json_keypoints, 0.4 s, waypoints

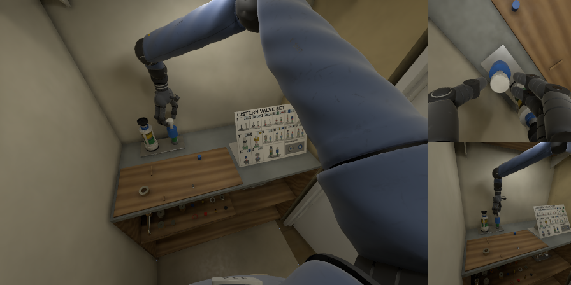R 891 81 1014, 0 0 -100, -79 61 0, 47, tips 0 -35 176, 15 35 178, -15 34 178. Camera 139 -19 1542, 70 -14 -70, -19 -98 0
{"arm": {"points": [890.8, 81.2, 1133.9, 917.5, 60.6, 1013.9, 864.2, 101.9, 1013.9], "thumb": [0.0, -35.5, 176.1], "index": [15.2, 34.7, 178.2], "middle": [-15.2, 34.2, 177.9]}}

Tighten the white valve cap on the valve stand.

{"arm": {"points": [874.5, 78.7, 1134.0, 901.9, 59.5, 1014.0, 846.8, 98.0, 1014.0], "index": [15.2, 35.4, 178.1], "middle": [-15.2, 34.6, 177.9]}}
